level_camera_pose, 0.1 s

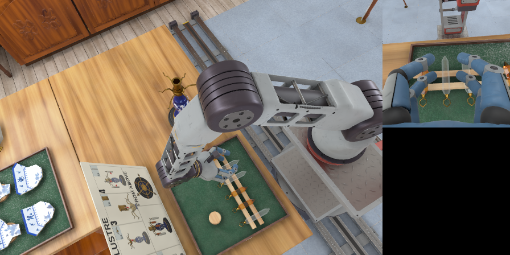R 49 963 336, 70 64 32, 42 0 -91, 37, tips 18 -27 146, 18 27 146, -18 26 147, -18 -26 146. Base. Camera 1037, -7 89 44, 100 8 0
R512741334570564532542500409037t500500500i500500500m500500500r500500500 B500500500

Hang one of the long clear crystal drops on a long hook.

R512742334569564533542500409037m500499500r500501500
